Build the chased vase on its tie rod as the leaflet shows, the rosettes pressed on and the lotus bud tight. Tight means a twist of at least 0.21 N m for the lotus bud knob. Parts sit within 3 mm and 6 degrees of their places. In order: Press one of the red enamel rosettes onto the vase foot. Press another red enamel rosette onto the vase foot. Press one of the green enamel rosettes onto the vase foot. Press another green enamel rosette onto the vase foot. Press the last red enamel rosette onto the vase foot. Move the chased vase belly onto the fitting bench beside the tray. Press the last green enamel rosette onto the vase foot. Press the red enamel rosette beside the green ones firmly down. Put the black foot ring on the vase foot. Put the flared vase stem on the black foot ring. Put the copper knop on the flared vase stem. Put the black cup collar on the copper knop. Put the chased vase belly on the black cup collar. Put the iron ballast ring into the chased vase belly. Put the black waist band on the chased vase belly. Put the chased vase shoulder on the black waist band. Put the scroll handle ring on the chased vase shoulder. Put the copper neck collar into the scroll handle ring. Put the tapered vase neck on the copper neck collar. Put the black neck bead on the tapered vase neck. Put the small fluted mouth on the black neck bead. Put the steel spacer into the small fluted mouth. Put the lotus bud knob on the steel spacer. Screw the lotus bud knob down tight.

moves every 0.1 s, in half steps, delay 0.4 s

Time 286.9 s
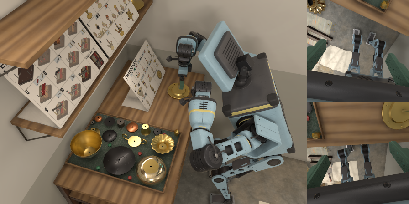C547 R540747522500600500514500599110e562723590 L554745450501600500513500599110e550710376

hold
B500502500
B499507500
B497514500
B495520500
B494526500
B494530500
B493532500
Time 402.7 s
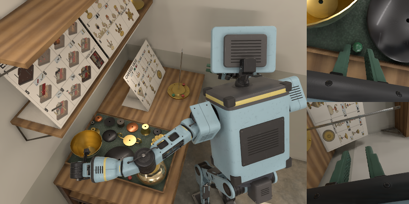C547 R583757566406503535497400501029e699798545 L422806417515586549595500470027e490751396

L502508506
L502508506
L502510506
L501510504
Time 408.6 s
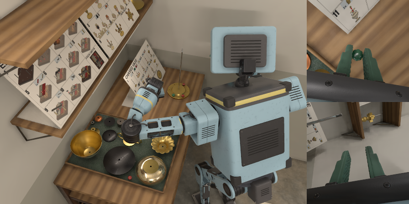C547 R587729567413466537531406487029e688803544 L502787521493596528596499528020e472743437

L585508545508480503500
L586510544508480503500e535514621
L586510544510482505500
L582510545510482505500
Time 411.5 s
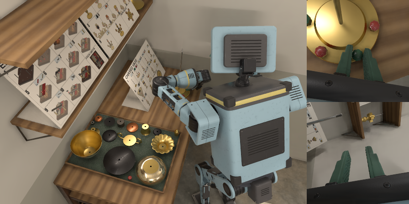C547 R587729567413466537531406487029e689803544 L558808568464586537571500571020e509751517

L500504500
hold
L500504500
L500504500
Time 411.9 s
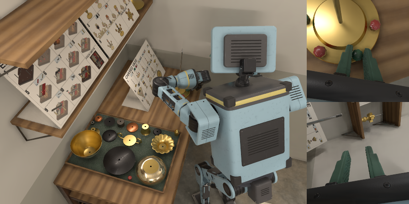C547 R587729567413466537531406487029e689803544 L559809568464586537571500571020e509752517

L500500500
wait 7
L497500500
hold
hold
hold
L500502500
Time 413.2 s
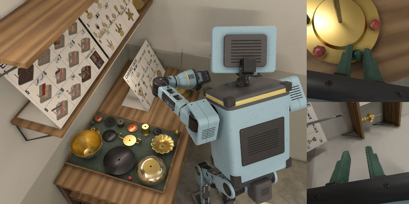C547 R587729567413466537531406487029e689803544 L559809568464586537571500571020e509752517

hold
L500504500
hold
L500506500
hold
L502506499
L502508499
L500500500500500500500
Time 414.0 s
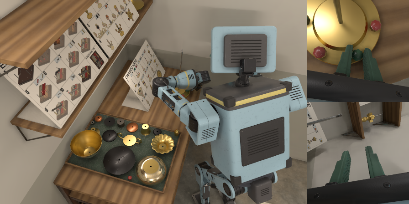C547 R587729567413466537531406487029e689802544 L558809568464586537571500571020e509752516

hold
hold
hold
hold
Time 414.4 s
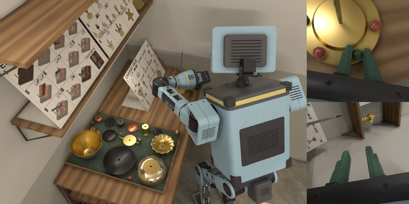C547 R587729567413466537531406487029e689803544 L558810569463585537571500571020e509752516

hold
hold
L502502499
L502506499
L502508499
L502508499499500498500
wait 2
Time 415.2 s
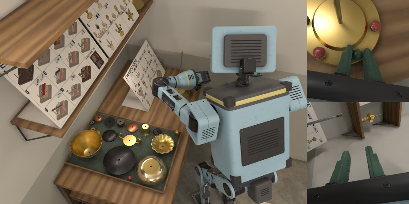C547 R587729567413466537531406487029e689802544 L558810569463585537571499571020e509752516

L502504499
L502506499
hold
L502506499
L502508499500500500500
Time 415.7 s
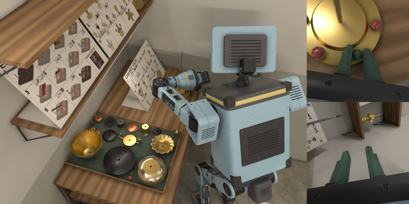C547 R587729567413466537531406487029e689802544 L558811569464585537571499571020e509753516

L500508500
L500510500498500501500
hold
L499512498
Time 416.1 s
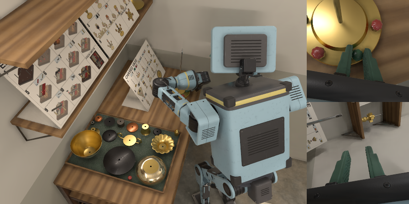C547 R587728567413466537531406487029e689802544 L558811569463585537570500571020e509753517

hold
L497510500
L500500500500500500500
hold
hold
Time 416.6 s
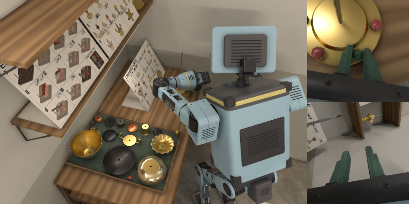C547 R588729567413466537531406487029e689803544 L558811569462585537570500571020e509753517

hold
hold
hold
hold
L500498500
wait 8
L500498500500500500514
L500498500500500500507
hold
hold
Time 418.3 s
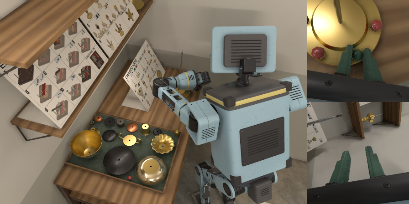C547 R587729567413466537531406487029e689802544 L558811569462585537570500571020e509753517

L502494499
L505480496
L506460495
L510442494
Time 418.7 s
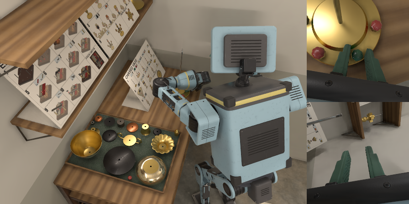C547 R587729567413466537531406487029e689802544 L558810569462585537570500571027e509753517

L505436488499502498500e494464500
L497446476497506497500e481458490
L477462456493510495500e459452472
L456476432491512492500
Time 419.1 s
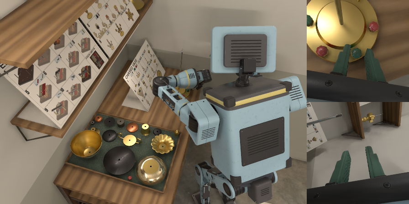C547 R587729567413466537531406487029e689803544 L559802568462585537570500571027e509750517

L443486420491512492500e419480430
L436492418491512492500
L432490429491508492500
L426490440491500492500
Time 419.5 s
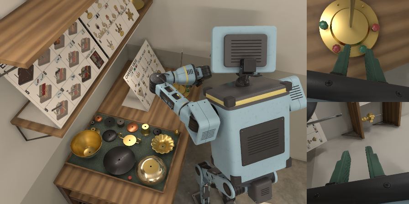C547 R588728567413466536532406487029e689802544 L555793558468588536575500566027e500741511

L420490451491496492500
L414488456491494492500e447492397
L411490459491494492500
L410490462492494494500
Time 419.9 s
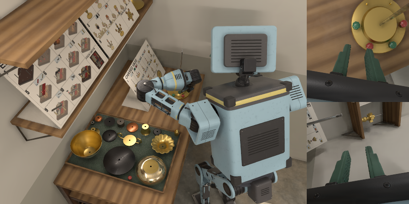C547 R587729567413466536531406487029e689802544 L540791542475591532579499562027e484740492

L413492462492496494500
L419492459489496494500
L426494456492490494500
L436494455493484495500
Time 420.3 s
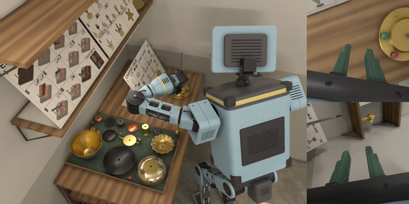C547 R587729567413466536531406487029e689802543 L521789533480595525576499565027e474739469

L445496453496480498500
L449496451499474498500
L448496450499470498500
L449496449499470498500
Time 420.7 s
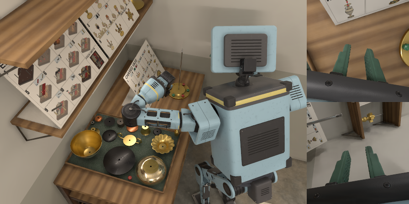C547 R587729567413466536531406487029e689802543 L505787524483597518571499570027e471740450

L452498449499470498500
L454496447499470498500
L455496449499470498500
L457498448499470498500
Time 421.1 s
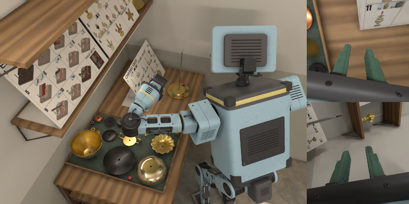C547 R587729567413466536531406487029e689802543 L494786513481597514555499583027e472740436

L459498448499468498500e516510449
L461496446500468500500
L465496445500470500500
L468496446499470498500
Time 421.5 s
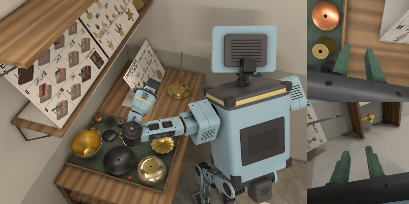C547 R587729567413466536531406487029e689802543 L484785501480598509535499594027e475741423

L472500444499470498500e520506456
L475500445499470498500
L481500445499470498500
L487500442499470498500
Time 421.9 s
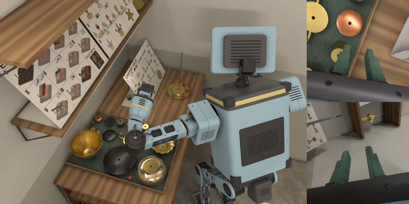C547 R587728567413466536531406487029e688803545 L477785490479598504512499599027e479742412

L491500441498470501500
L492500443497470503500
L494500444495470504500
L494502444497470505500e529484464
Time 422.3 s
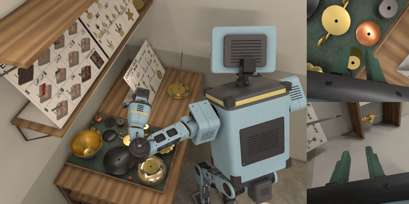C547 R587729567413466536531406487029e689803544 L472785477480598498489499599027e485743402

L495502443497470505500e532474464
L496502445495470504500e532468464
L496504445495470504500
L496504445497470505500e535476470
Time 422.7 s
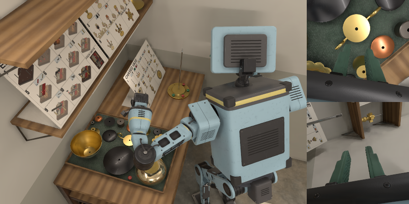C547 R587728567413466536531406487029e689802544 L471785465478597492467501594027e491741394

L496506445497472505500e537468470
L496506445495472504500
L496506445495470504500
L497506442497470505500
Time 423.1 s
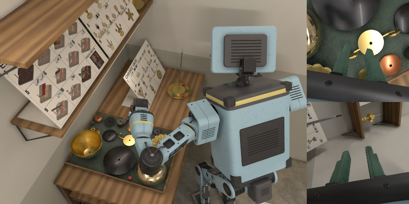C547 R587729567413466537531406487029e689802544 L470786453478596484446502584027e498736386

L498508440498470504500
L500510439498470504500
L500512439495470504500
L500514439495470504500e532498479
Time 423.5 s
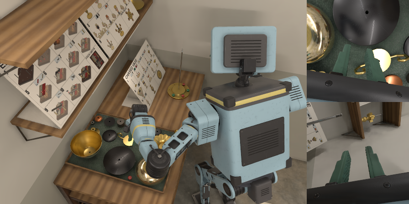C547 R587729567413466537531406487029e689803544 L469787440479595476429502570027e506731381

L498518438494472505500
L497526436491474505500
L498536438490476506500
L498542446490478506500e512504495
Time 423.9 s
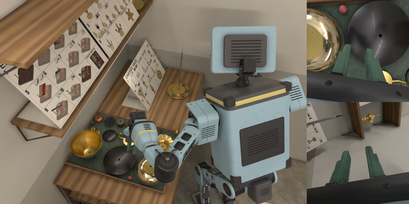C547 R587728567413466536531406487029e689802544 L469790427482594470415501552027e514730376

L499540456490482504500
L499530469494488502500
L500516482496494501500
L499506493
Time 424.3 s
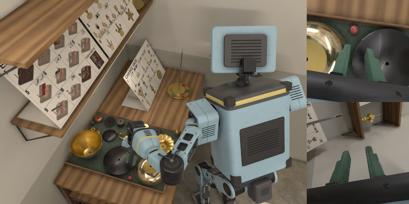C547 R587729567413466537531406487029e689803544 L469797414485590460407500536027e518729373

hold
hold
hold
hold
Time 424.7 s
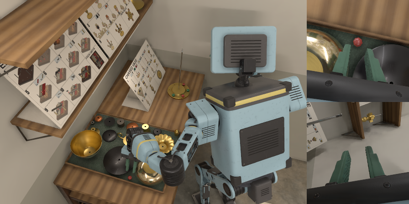C547 R587728567413466537531406487029e689803544 L469801409486589456405500530027e519729373

L502504499
L499506496
L498508494
L498510494
L499510496
L499508496
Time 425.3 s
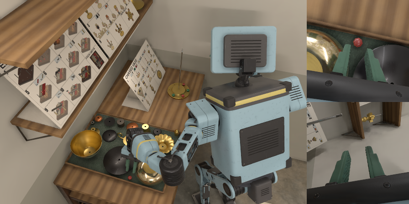C547 R587729567413466537531406487029e689803544 L469802409486589456405500530027e518729373

L498508494
L498510494501500502500
L498510494
L498510494
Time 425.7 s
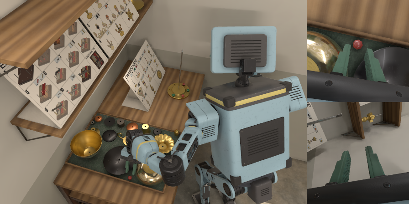C547 R587729567413466537531406487029e689803544 L468804408486589456405500530027e518730373

L498510494e500508497
L499510496
L500510494
L499510496
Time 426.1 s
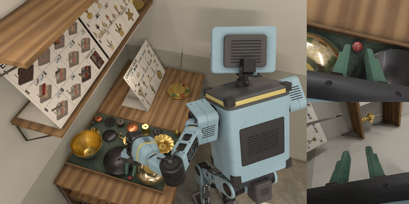C547 R587729567413466537531406487029e689803544 L468806406486589457405500530027e519730373

L499510496
L499510496
L499510496
L499508496
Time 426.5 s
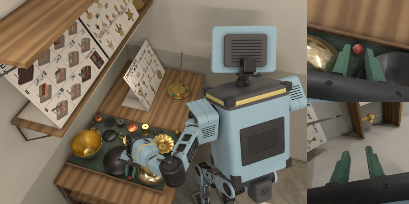C547 R587729567413466537531406487029e689802544 L467809405486589457405499530027e519731373

L499506496
L499504498
hold
L500502500
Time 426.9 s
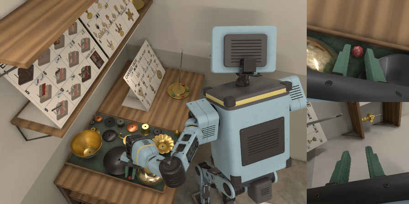C547 R587729567413466537531406487029e689802544 L467811404486589457405499530027e519732373

hold
hold
L500500500500500500473
hold
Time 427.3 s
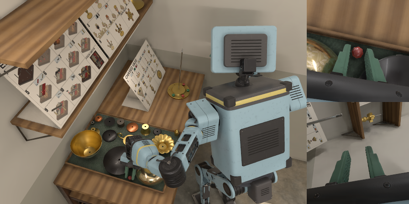C547 R587729567413466537531406487029e689802544 L467811404486589457405499530027e519732373

hold
hold
hold
hold
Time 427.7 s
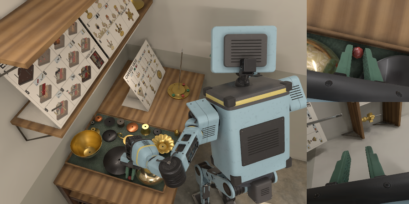C547 R587729567413466537531406487029e689802544 L467811404486589457405499530020e519732373

L501486502
L501468504
L505448512e509488498
L507434520500502500500
L505436530502508499500
L503450537503516497500e498492504
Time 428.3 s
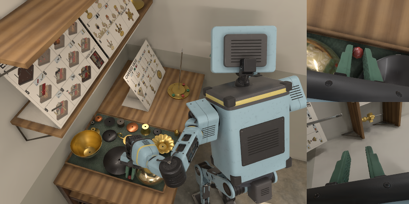C547 R587729567413466537531406487029e689802544 L467808404486589457405499530020e519730373

L498464547506524495500
L497472554508530493500
L493478559509532492500
L493482562509532492500e475510511
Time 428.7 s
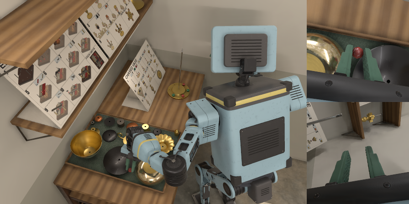C547 R587729567413466537531406487029e689802544 L468795411484590459407500536020e521728373

L492484563510530494500
L492486563510532494500
L495490561509532495500
L499492559508532493500e472512514
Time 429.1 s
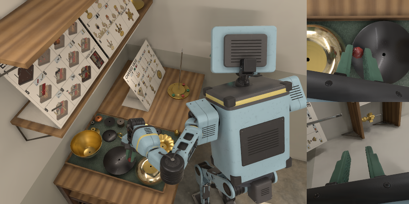C547 R587729567413466537531406487029e689802544 L467790423480593469418502557020e516728375

L502494554506532495500
L504496550505532496500
L505496549503534497500
L505496549502534496500
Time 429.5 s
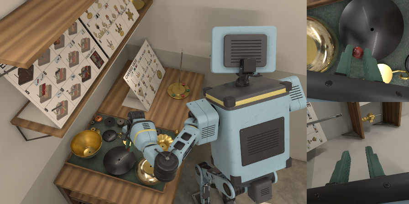C547 R587728567413466537531406487029e689802544 L466787437478596480434501575020e510730378

L506498546500534497500e475510517
L504498541500532497500
L504498541500532497500
L506498543502534499500
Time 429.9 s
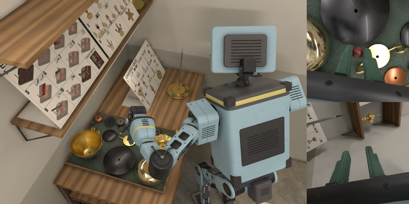C547 R587729567413466537531406487029e689802544 L467786447477597488455501589020e505731381

L507498542502534499500
L507498542500534497500
L506498540499534498500e477510520
L506498540500534500500
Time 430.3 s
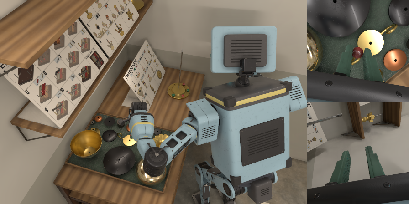C547 R587729567413466537531406487029e689802544 L468786457476597494479501598020e500732385

L507496542502534499500
L509496540500534497500
L507500539500532497500
L506500540500532497500
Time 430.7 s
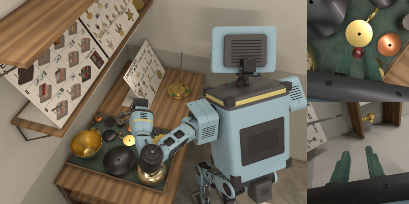C547 R587729567413466537531406487029e689803544 L469786464477597499501502600020e496733388

L506498540500534497500
L507498542502534499500
L507500542500534500500
L507500542499534498500e477514531
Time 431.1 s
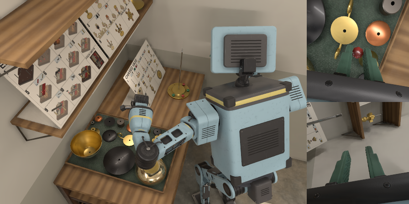C547 R587729567413466537531406487029e689803544 L471785473479598505526501597020e492734393

L507500544500534497500
L510500545502532499500
L514500546503532500500
L518502545503534500500
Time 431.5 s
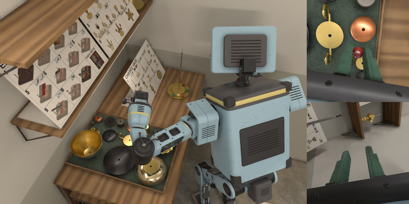C547 R587729567413466537531406487029e689803544 L473785483483598510553501585020e486736401

L523502544501534502500
L528500544501534502500
L534502548503534500500
L537502545503534500500
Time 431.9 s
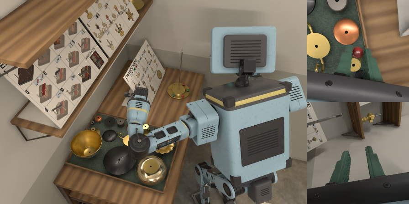C547 R587728567413466537531406487029e688803544 L475785493486598516573499569020e482737408

L540502542503534500500
L541500544503534500500
L542502545503532500500
L545504545503532500500
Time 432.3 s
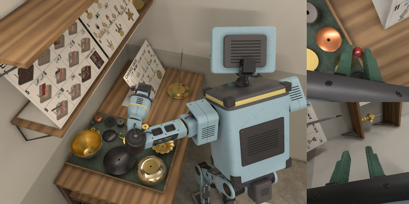C547 R587729567413466537531406487029e688803544 L482786503490598520588499548020e478739416

L545504545503534500500
L544504544501534502500
L541504544501534502500e489506555
L540504545503534500500
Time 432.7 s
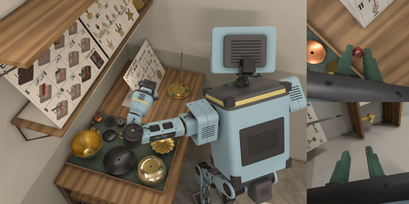C547 R587729567413466537531406487029e688803544 L492786513495597524597499524020e474741426

L537504545503534500500
L535506543503532500500
L531504545504532499500
L528504544506532498500
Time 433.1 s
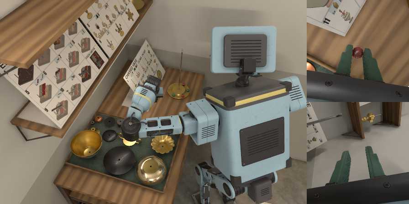C547 R587728567413466536532406487029e689802544 L501787523501597525600499498020e472743437

L527504543506534498500e500504540
L526506541507534496500
L526506541509532495500
L526508541507532496500
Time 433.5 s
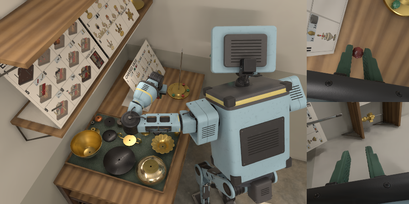C547 R587729567413466537531406487029e689802544 L508788532508596527596499474020e471746448

L526510541507532496500
L524512543506532495500
L523514544506532495500
L524514545509532495500
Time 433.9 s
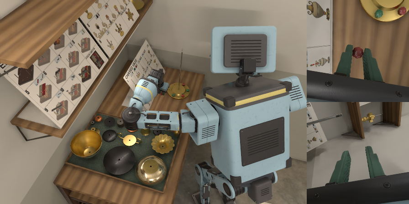C547 R587728567413466537531406487029e689803544 L513789542518594528587498450020e472748456

L524514548509532495500
L524516551507532496500
L523522560506532495500e522512561
L524528564505532496500
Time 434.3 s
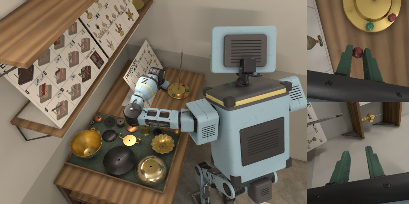C547 R587729567413466537531406487029e689803544 L518792550527592527574498433020e473750463

L520532557503528497500
L517536546503522497500
L511530533502512499500
L506524519
